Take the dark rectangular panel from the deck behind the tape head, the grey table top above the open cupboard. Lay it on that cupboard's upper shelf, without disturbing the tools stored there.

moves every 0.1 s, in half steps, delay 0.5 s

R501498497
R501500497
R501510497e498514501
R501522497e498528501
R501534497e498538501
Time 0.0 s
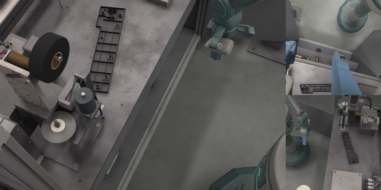C563 R550752408500600500457500410090e584612359

R501542497e497544503
R501552497e494550508
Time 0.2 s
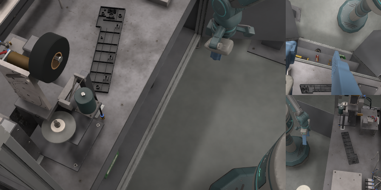C563 R550752408500600500457500410090e584612359

R501546497e496546506
R499538498e498542501
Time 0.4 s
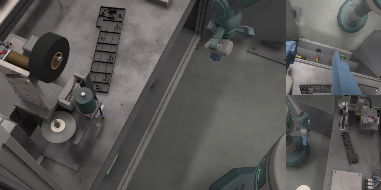C563 R551755408500600500457500410090e584615359

R501536497e500542500
R501540497e498544501
